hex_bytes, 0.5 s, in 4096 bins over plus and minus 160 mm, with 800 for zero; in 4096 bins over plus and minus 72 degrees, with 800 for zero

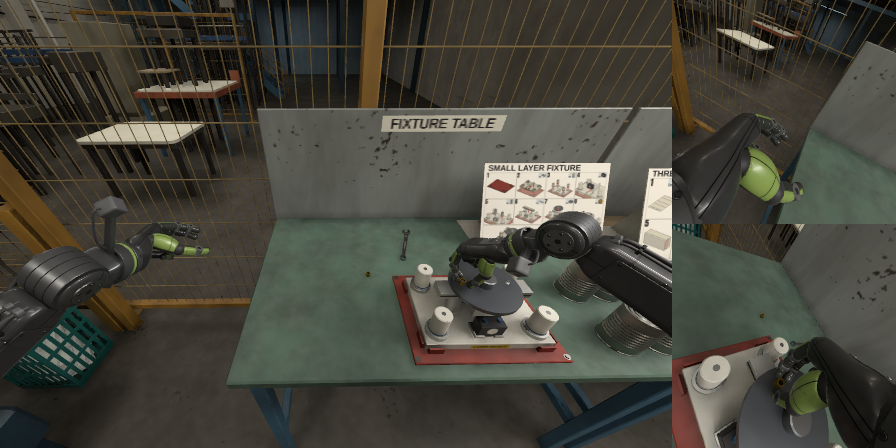R 302 443 379, 2 100 0, -59 1 81, 13, tips 15 33 124, 23 60 125, 6 62 125, -9 40 66, -21 39 60. L -304 350 408, 61 57 55, 67 -1 -74, 63, tips 15 -8 124, 24 -86 126, 6 -86 125, -10 -40 66, -21 -39 59. Base. Camera 583, 0 60 80, 100 0 0

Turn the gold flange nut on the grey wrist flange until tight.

7E17F17FD7FC802271ED780283C7F58037E67FC8017ED7FF800800800800800800800800800800800800569800800800800800800800800800800800800800800800800800800
